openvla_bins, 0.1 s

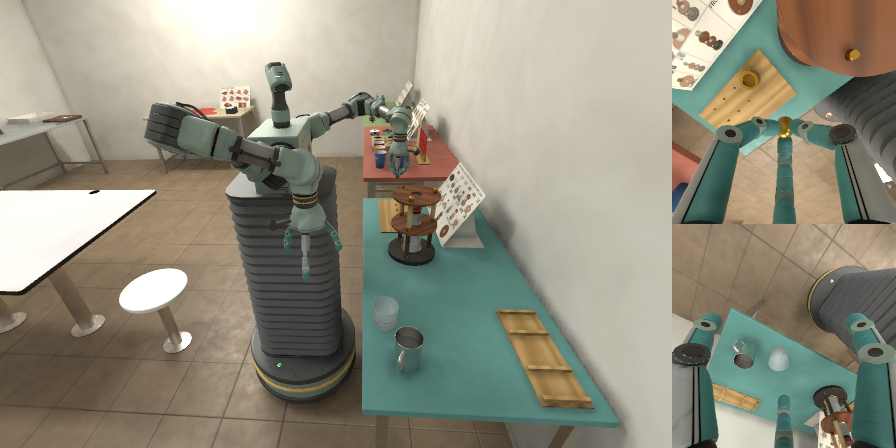R -66 80 842, 4 86 50, 7 -50 86, 142, tips 0 -82 147, 71 41 147, -71 41 147. L 281 -232 1457, 4 86 51, -27 50 -82, 11, tips 0 15 144, 11 -7 143, -11 -5 143. Base. Camera 867, -4 -86 -50

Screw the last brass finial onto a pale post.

128 128 128 128 128 128 255 128 128 128 128 128 128 128 128 128 130 134 112 128 128 128 0 128 128 128 128 128 128 128 128 128 128 128 128
